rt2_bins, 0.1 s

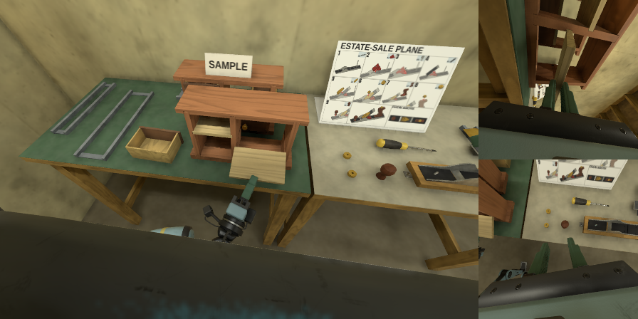R 426 -403 304, 48 7 -87, 31 -94 10, 36. L 423 8 65, 93 -32 20, -21 0 98, 11. Base. Head 8 53. Camera 137 10 541, 60 8 -79, 14 -99 0

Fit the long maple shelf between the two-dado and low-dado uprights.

0 128 128 128 128 128 128 172 129 128 132 128 137 128 255 128 128 128 128 128
